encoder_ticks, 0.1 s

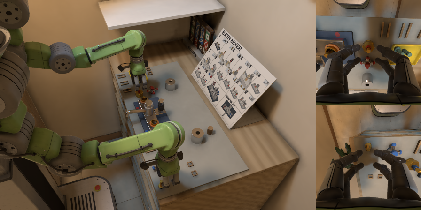R joints 13 -13 42 80 127 139 24, 448 -282 68, 0 0 -100, 0 100 0, 24, tips 19 -20 146, 18 20 147, -18 20 146, -18 -20 146. L joints 4 -20 74 44 42 -122 -52, 487 224 81, 0 0 -100, 0 100 0, 37, tips 19 26 147, 18 -26 146, -18 -26 147, -18 26 147. Torso joints 846. Base. Camera 280 -682 896, 22 66 -72, 95 -32 0
2197,1899,2524,2955,3496,3626,2320,24,19,-20,146,18,20,147,-18,20,146,-18,-20,146,2091,1819,2895,2548,2526,663,1459,37,19,26,147,18,-26,146,-18,-26,147,-18,26,147,846,0,0,2048

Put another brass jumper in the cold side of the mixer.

2197,1900,2519,2956,3500,3620,2324,25,19,-21,146,18,21,146,-18,19,146,-18,-19,146,2091,1819,2895,2548,2526,663,1460,37,19,27,146,18,-26,146,-18,-27,146,-18,26,146,846,0,0,2048
